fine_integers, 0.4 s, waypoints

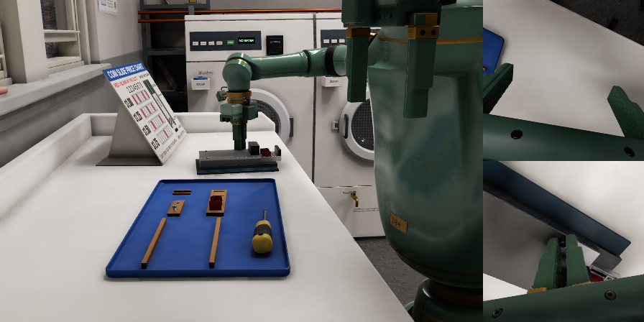R 319 -553 50, -1 0 -100, -81 -59 1, 8. L 370 293 286, 0 0 -100, 0 100 0, 110. Base. Camera 646 770 355, -23 -94 -25, -97 25 -2
31881,-55251,5029,27980,-14193,-64,784,37005,29290,28606,-25,31400,-3,11000,0,0,0

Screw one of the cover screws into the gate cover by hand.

31909,-55262,4989,20163,-24088,-44,542,36967,29284,28600,-29,31393,-2,11000,-4,-2,-1
